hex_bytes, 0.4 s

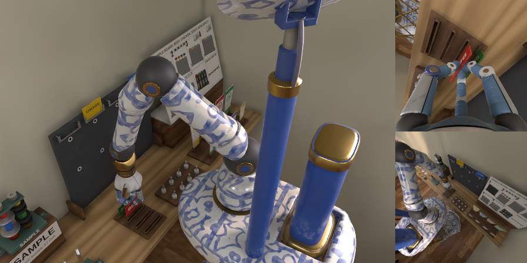R -228 1005 797, 0 100 0, -84 0 54, 0, tips 0 -10 147, 6 4 146, -5 4 146. Base. Camera 1088, 0 65 76, 100 0 0

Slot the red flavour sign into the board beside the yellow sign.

80680859E800800800F0C800800800800800800800800800800800800
